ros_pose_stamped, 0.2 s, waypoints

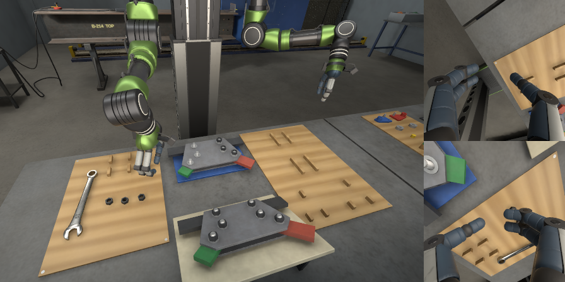R 518 -280 76, 16 -3 -99, 87 -47 15, 29, tips 0 -23 129, 12 22 131, -12 23 131. L 349 452 164, -1 0 -100, 83 -56 0, 55, tips 0 37 146, 12 -35 146, -12 -36 146. Base. Camera 969 -243 537, -74 24 -63, 28 96 4
right_pose: {position: {x: 0.5183, y: -0.2799, z: 0.0762}, orientation: {x: 0.855, y: 0.513, z: 0.059, w: 0.055}}
right_gripper: {position: 0.0286}
right_thumb: {thumb_x: 0.0000, thumb_y: -0.0232, thumb_z: 0.1293}
right_index: {index_x: 0.0115, index_y: 0.0225, index_z: 0.1310}
right_middle: {middle_x: -0.0115, middle_y: 0.0225, middle_z: 0.1309}
left_pose: {position: {x: 0.3489, y: 0.4518, z: 0.1640}, orientation: {x: -0.885, y: -0.466, z: 0.003, w: 0.001}}
left_gripper: {position: 0.0550}
left_thumb: {thumb_x: 0.0000, thumb_y: 0.0366, thumb_z: 0.1457}
left_index: {index_x: 0.0115, index_y: -0.0350, index_z: 0.1462}
left_middle: {middle_x: -0.0115, middle_y: -0.0362, middle_z: 0.1464}
base: {forward: 0.0000, left: 0.0000, turn_left: 0.000}

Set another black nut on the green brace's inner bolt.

right_pose: {position: {x: 0.5263, y: -0.3126, z: 0.0758}, orientation: {x: 0.945, y: 0.327, z: 0.011, w: 0.008}}
right_gripper: {position: 0.0290}
right_thumb: {thumb_x: 0.0000, thumb_y: -0.0232, thumb_z: 0.1292}
right_index: {index_x: 0.0115, index_y: 0.0226, index_z: 0.1309}
right_middle: {middle_x: -0.0115, middle_y: 0.0226, middle_z: 0.1308}
left_pose: {position: {x: 0.3489, y: 0.4517, z: 0.1640}, orientation: {x: -0.885, y: -0.466, z: 0.002, w: 0.001}}
left_gripper: {position: 0.0555}
left_index: {index_x: 0.0115, index_y: -0.0353, index_z: 0.1462}
left_middle: {middle_x: -0.0115, middle_y: -0.0363, middle_z: 0.1464}
base: {forward: 0.0001, left: 0.0001, turn_left: 0.000}
